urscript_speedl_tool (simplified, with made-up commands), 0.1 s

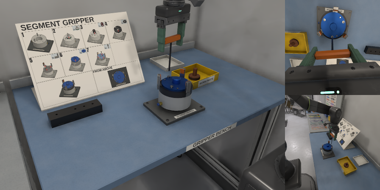R 93 239 720, 0 100 0, -72 0 -69, 79. Base. Camera 459, 1 51 86, 100 -1 0

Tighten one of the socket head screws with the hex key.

speedl(in_tool([-0.003, -0.003, 0.055, 0.00, 0.00, 0.00]), a=5)
rq_move(94)
set_base([0.000, 0.000, 0.00])
